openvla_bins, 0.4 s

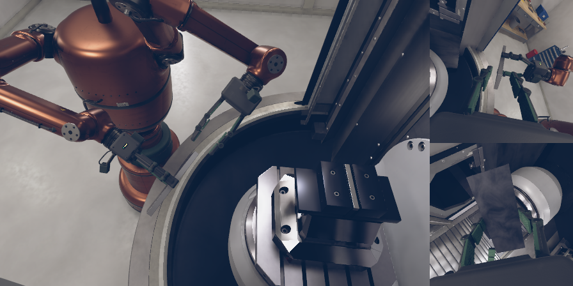R -129 109 776, 78 62 9, -23 15 96, 84. L -24 -6 743, -61 78 13, -79 -61 -6, 50. Camera 1801, 1 -60 -80

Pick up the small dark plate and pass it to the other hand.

130 127 124 127 131 128 138 128 128 128 128 128 128 92
